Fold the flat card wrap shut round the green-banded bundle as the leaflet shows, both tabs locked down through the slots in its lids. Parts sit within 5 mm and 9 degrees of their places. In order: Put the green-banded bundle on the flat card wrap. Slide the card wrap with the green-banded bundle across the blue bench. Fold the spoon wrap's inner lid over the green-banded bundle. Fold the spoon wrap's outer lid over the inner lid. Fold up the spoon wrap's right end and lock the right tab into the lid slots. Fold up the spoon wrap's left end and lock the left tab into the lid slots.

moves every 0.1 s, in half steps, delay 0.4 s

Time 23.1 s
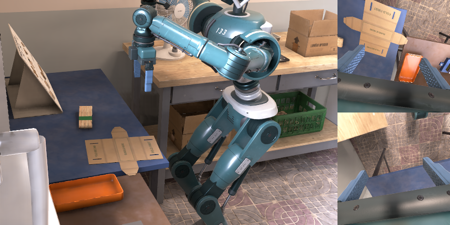C526 R484661775499600500536501407110e533605830 L488646600501600501537500407110e555619585

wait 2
R498502499498504499500
R499504497496510500500e498512504
R499506493492518499500e498524510
R497506490488524497500e495530511
R497508486484530496500e493538512
R497512481483534493500e488546513
R495514476482538491500e481552509
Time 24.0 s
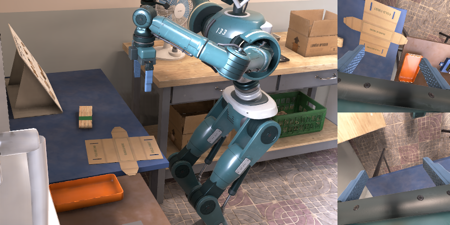C526 R484662775499600498531499405110e533606830 L488646600501600501537500407110e555619585

R491514468480542490500e477556508
R493512460479544487500e472558504
R492512451479546483500e463562500
R493510443481546477500e453562494
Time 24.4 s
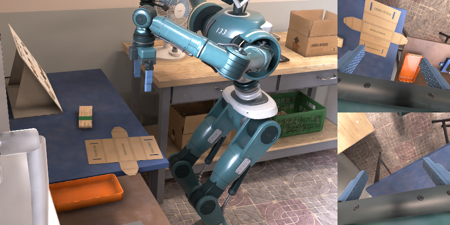C526 R483664771501599487509487401110e532614833 L489646600501600501537500407110e555619584

R494506435484546476500e444556488
R497504429487544473500e440554478
R498498426490542472500e434542471 Le500500500
R500496420495540470500e427532461
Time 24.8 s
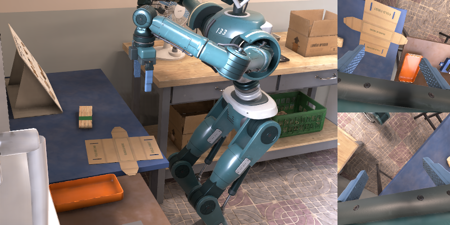C526 R482666762505596472475474407110e526626834 L489646600501600501537500407110e555619585

R504492417501538470500e424518454 Le500498500
R507490419508538471500e422506447
R512486423512538475500e428492444
R514486428517536479500e432478440
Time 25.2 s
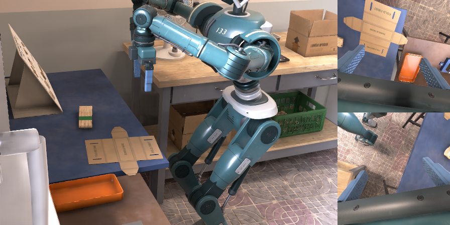C526 R482667747513591461443475422110e513637829 L488646600501600501537500407110e555619584

R515486433522536483500e436468435 Le500500500
R516488440525538486500e444458432
R516488446527538492500e453448435
R515490454527538498500e463442437
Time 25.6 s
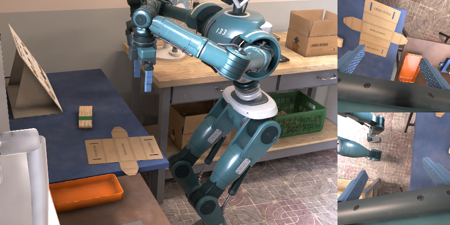C526 R484664729521591463421493439110e497639818 L488646600501600501537500407110e555619585

R511492463527538502500e471440438
R508494471526538504500e480440444
R505494476525536508500e487440452
R503494482522534509500e493444454
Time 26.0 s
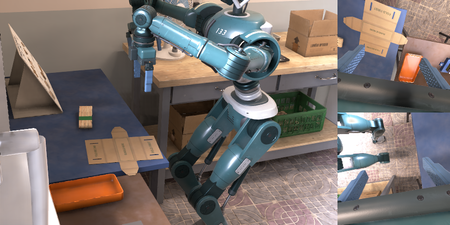C526 R487661717520595475408510463110e485631805 L488646600501600501537500407110e555619585

R501494487520530510500e498450462
R499496491515528511500e502456468
R498496495511522509500e504464474
R497496497510516508500
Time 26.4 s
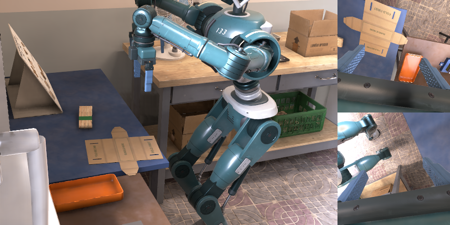C526 R489660710511599490401510490110e480618793 L488646600501600501537500407110e555619584

R499498497506512507500
R499500497503506503500
R500500500502502501500
hold
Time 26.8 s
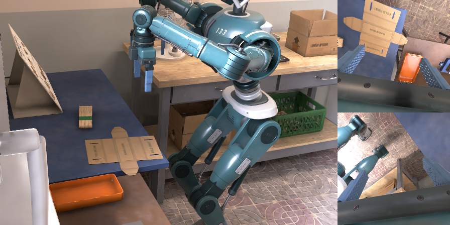C526 R488659708503600499401503510110e481609786 L488646600501600501537500407110e555619585

hold
hold
B504499503
B514496511
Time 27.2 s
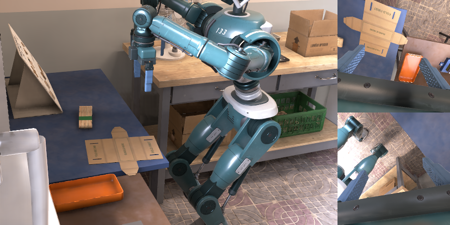C526 R488659708501600502401501514110e481607784 L488646600501600501537500407110e555619585

R498500499 B528493521
B541490531
B551488539
B558487546
B563486549
B564486549
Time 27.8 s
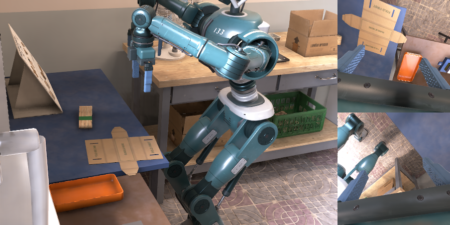C526 R484659705501600501401500511110e473607780 L487646597500600501539500408110e553619583

B563485548
B558486545
B550488539
B540491532
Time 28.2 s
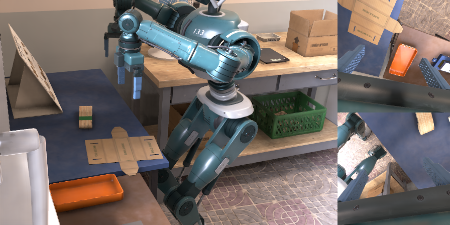C526 R461659689501600502400501499110e442607763 L478646583501600501551500414110e546619577

B529493523
B516496513
hold
hold
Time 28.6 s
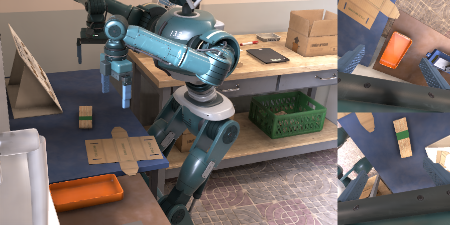C526 R440659670501600502401501486110e411607741 L470647567501600501561500421110e538619570

hold
hold
hold
hold
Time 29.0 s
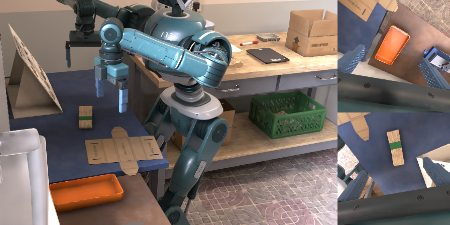C526 R433659663501600502402501481110e401607732 L468647561501600501565500424110e536619568

hold
R497542500500500500474 L508500515500486500460e513492501
R496584499500502500500 L516498530500474500460e523484501
R494606500 L521498537500468500460e527480502
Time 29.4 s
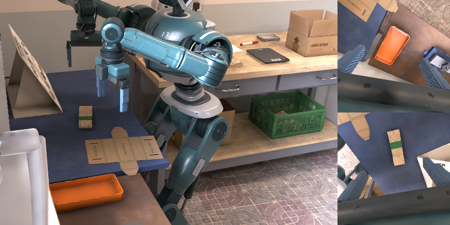C526 R434659663500600502402501481110e402607732 L469646561501600501565500424110e537619568

R493602499500502500500 L519498536500466500460e529480504
R494600500499502502500 L519500536500466500460e526482504
R496602499499502502500 L519500536500468500460
R496602499498502499500 L521500537501468498460
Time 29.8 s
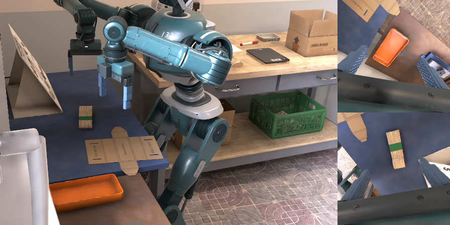C526 R433670663500600502402501482093e400610732 L471646565500600501573500432097e539617568

R496596499498502499500 L521498537501466498460
R497560500 L521498537502466501460
R500522500 L519498533502470501460
L514498520500482500462
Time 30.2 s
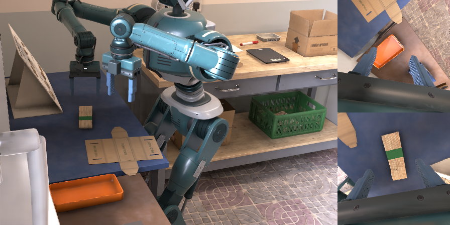C526 R432692663500600502401500483084e398620729 L475646573500600500587500451061e544614569

hold
hold
hold
hold
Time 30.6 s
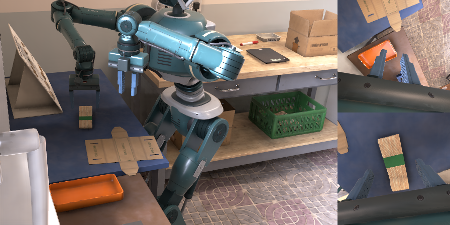C526 R431702663501600501401501484084e397627728 L479646581500600501596501472025e548613569

R497522519
R494546534
R494564537e498524520 L499500502
R496564526500500500490e498522511
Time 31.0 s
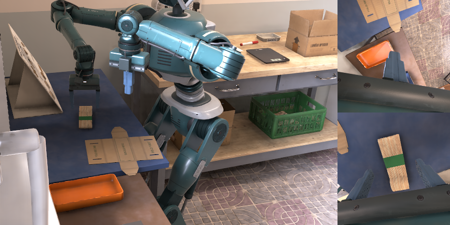C526 R431702663501600501401501484084e397627728 L479646581500600501596500473000e548613569

R498550514e500522500
R500532506e500520497
R500512500
hold
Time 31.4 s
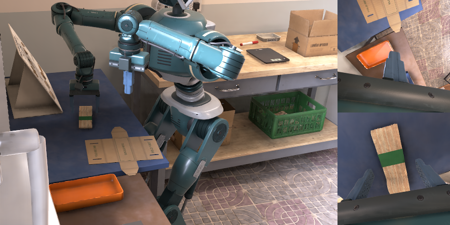C526 R430712669501600501401501484084e396630732 L479646581500600501596500473000e548613569

hold
R500500500500500500466
hold
hold
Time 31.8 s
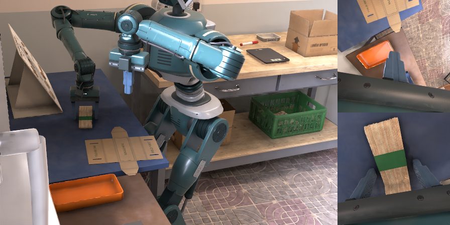C526 R430717670501600501401501484074e396634732 L479646581500600501596500473000e548613569

hold
hold
hold
hold
hold
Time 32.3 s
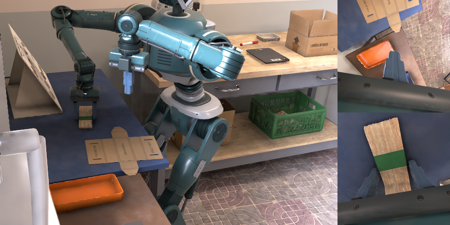C526 R430717670501600501401501484055e396634732 L479646581500600501596500473000e548613569

R512466484500498500500 L500500500500484500500
R525434466500496500500 L500502500500468500500
R540430445 L500502500500462500500
R552452434502496501500 L498500499500462500500
R562470424500496500500 L498500499500462500500
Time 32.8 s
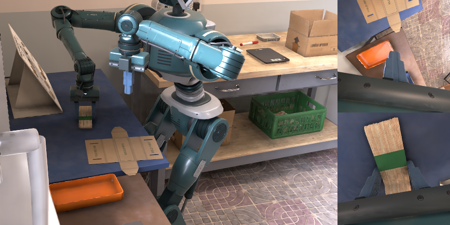C526 R431717670501600501401501484051e396634732 L479646581500600501597500474000e548613569

R566482422500496500500e526488398 L500500500500462500500
R568490419500496500500 L500500500500462500500
R564496418500496500500 L500500500500462500500e503492503
R563504419498496499500 L498500499502464501500
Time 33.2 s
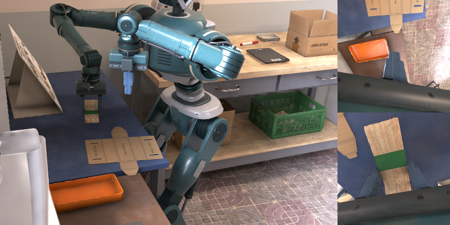C526 R439705658500600502402500481051e397628721 L479646582500600501600500501000e548613569

R563508419498496499500 L499500502500464500500
R563512419497496500500 L500500500500462500500
R564514418497496500500 L500500500500462500500
R563518422500496500500 L500500500500462500500
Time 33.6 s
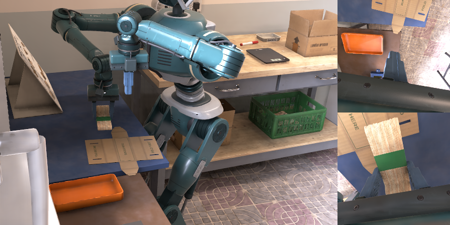C526 R453703641500600502402500478051e404627699 L478646582500600501596500528000e548612569

R559518427500496500500 L499500502500466500500
R537512452 L500500500500478500500
L500500500
R498500499
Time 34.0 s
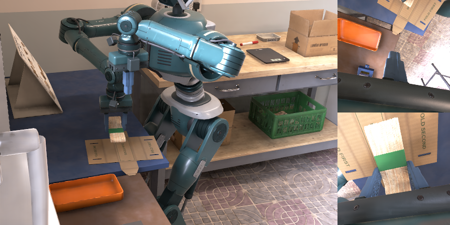C526 R467706624500600502403501475051e415631681 L478646582499600501585500553000e548611569

hold
R499504502 L500500500500498500500
R500528506 L500500500500486500500
R502552510500502500500 L500500500500474500500
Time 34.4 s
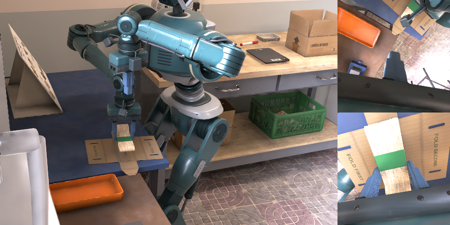C526 R473708616500600502403500474051e424634672 L477646583499600501577500564000e548611569

R503548508 L500500500500468500500e505490504
R502528504500500500525 L500500500500468500500
R502510501 L499498502499468502500
R498502506 L500500500500468500500
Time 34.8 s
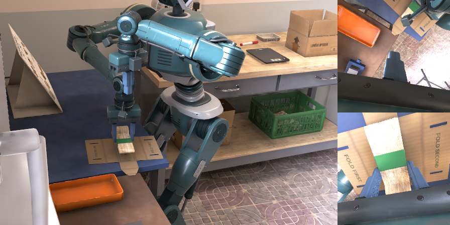C526 R473712617500600502403501474051e424635672 L477646583499600500573500569000e548611570

R491490535 L500500500500466500500
R482480569 L500500500500466500500
R478482589 L499500502500468500500
R476494594e447474557 L502500501500468500500
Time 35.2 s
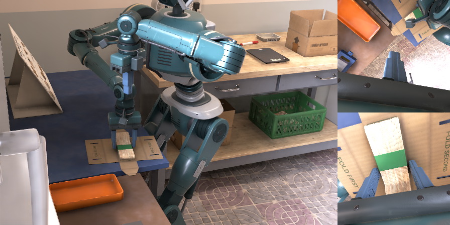C526 R474717618500600502403501474065e424639672 L476646583499600500555501584000e549609570

R479512591 L500500500500466500500
R481524582 L500500500500466500500
R488526550 L500500500500468500500
R494522519500500500460 L500500500500468500500
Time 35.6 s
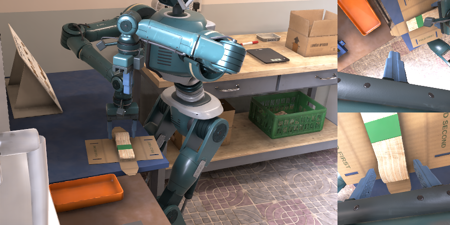C526 R470714632500600501403500474076e417636679 L476646583499600500533500594000e549609570

R500514503500500500460 L500500500500468500500
R500506500500500500460 L500500500500470500500e502490504
R498502499500500500460 L500500500500480500500
R498502499500500500490 L500500500
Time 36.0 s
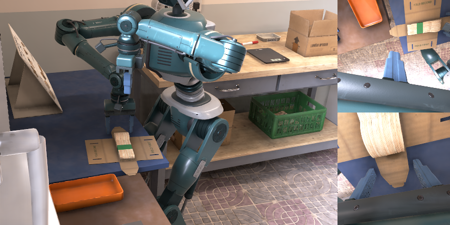C526 R467718645500600501403500474076e410635688 L476646583499600500510500600000e549609570

R498502499500500500490
R498502499500502500490
hold
hold
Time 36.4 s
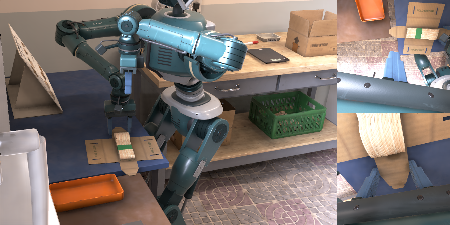C526 R467719645500600501403501474059e409636688 L475646582499600500492500600000e549607571

R476500506500498500500 L500502527500498500500
R451500513 L499506555500496500500
R437498517500496500500 L499510571500494500500
R440498517 L499512571500494500500
